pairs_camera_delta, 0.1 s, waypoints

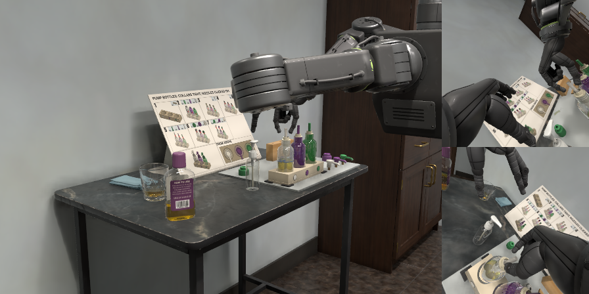R 192 -52 1372, -2 98 18, -93 -8 35, 11, tips 13 22 104, 13 57 106, 6 36 62, -8 34 55, -18 33 49. L 85 -86 1292, -7 62 78, 10 78 -62, 80, tips 13 7 104, 18 -86 105, 3 -85 106, -11 -86 103, -24 -86 87. Base. Camera 397, -1 -98 -20

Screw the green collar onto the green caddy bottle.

R: position x=+0 y=+0 z=-1 rotation rx=-0.1 ry=+0.0 rz=-0.3 grip=+1 thumb thumb_x=+0 thumb_y=+0 thumb_z=+0 index index_x=+0 index_y=+0 index_z=+0 middle middle_x=+0 middle_y=+0 middle_z=+0 ring ring_x=+0 ring_y=+0 ring_z=+0 little little_x=+0 little_y=+0 little_z=+0 | L: position x=+0 y=+0 z=+0 rotation rx=+0.1 ry=+0.0 rz=+0.0 grip=-1 thumb thumb_x=+1 thumb_y=+0 thumb_z=+0 index index_x=+0 index_y=+0 index_z=+0 middle middle_x=+0 middle_y=+0 middle_z=+0 ring ring_x=+0 ring_y=+0 ring_z=+0 little little_x=+0 little_y=+0 little_z=+0 | base forward=+0 left=+0 turn_left=+0.0
